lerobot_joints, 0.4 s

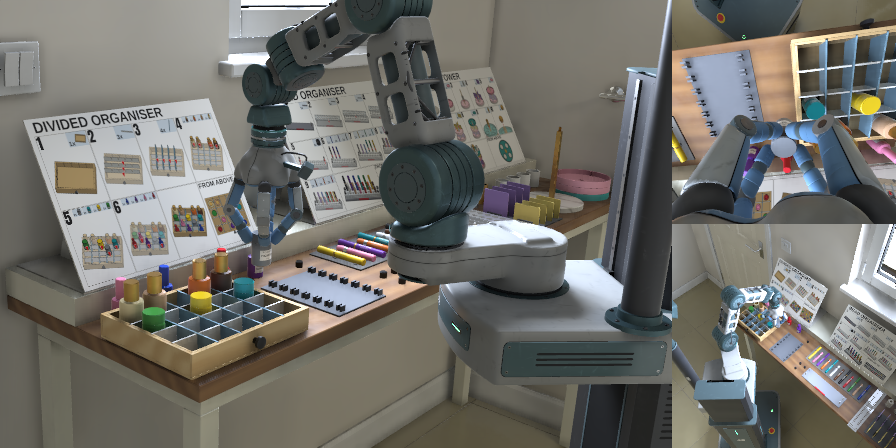R joints -17 68 15 113 0 51 -44, 436 -228 132, 0 -1 -100, 99 -13 0, 27, tips 0 -16 157, 16 0 156, 0 30 157, -30 0 157. Torso joints 589. Base. Camera 512 1222 589, -13 -95 -29, -99 12 5
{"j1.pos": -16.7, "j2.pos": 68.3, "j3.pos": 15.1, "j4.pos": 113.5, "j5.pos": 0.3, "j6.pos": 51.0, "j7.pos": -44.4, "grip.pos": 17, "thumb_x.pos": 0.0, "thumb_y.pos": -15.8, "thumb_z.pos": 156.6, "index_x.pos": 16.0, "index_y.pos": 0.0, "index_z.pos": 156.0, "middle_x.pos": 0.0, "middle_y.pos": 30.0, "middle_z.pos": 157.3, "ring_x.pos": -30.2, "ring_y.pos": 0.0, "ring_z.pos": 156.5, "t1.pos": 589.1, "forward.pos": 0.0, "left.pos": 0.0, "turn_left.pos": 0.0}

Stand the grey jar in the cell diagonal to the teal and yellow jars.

{"j1.pos": -25.3, "j2.pos": 65.2, "j3.pos": 12.3, "j4.pos": 117.5, "j5.pos": -0.1, "j6.pos": 50.2, "j7.pos": -30.0, "grip.pos": 7, "thumb_x.pos": 0.0, "thumb_y.pos": -5.2, "thumb_z.pos": 151.5, "index_x.pos": 3.3, "index_y.pos": 0.0, "index_z.pos": 149.0, "middle_x.pos": 0.0, "middle_y.pos": 11.6, "middle_z.pos": 149.8, "ring_x.pos": -14.4, "ring_y.pos": 0.0, "ring_z.pos": 150.5, "t1.pos": 589.2, "forward.pos": 0.0, "left.pos": 0.0, "turn_left.pos": 0.0}
